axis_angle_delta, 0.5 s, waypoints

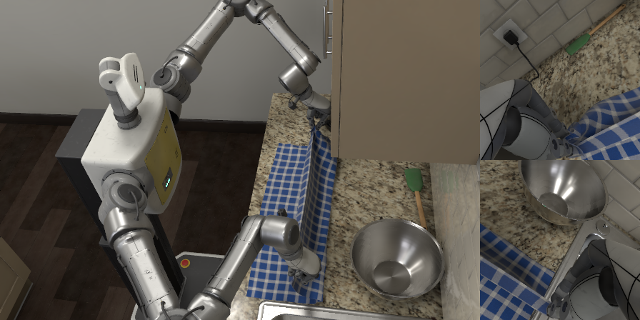R 534 -240 154, -37 1 -93, 93 -1 -37, 0, tips 17 40 135, 18 55 136, 7 48 68, -11 46 60. L 543 359 145, -16 3 -99, -98 -12 15, 0, tips 17 -41 136, 22 -54 136, 7 -48 68, -11 -47 60. Camera 660 -923 1409, -21 64 -74, 98 18 -13

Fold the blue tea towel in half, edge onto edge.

right position: -7.1 0.3 -6.9; rotation: 0.01 1.00 -0.06 10.9; thumb: 0.2 1.8 -0.6; index: 0.3 -1.8 -0.7; middle: 0.0 0.0 0.0; ring: 0.0 0.0 0.0
left position: -6.7 0.5 -6.3; rotation: -0.89 0.42 -0.16 17.0; thumb: 0.3 -2.0 -0.7; index: -0.1 1.7 -0.7; middle: 0.0 0.1 0.1; ring: 0.0 0.1 0.1
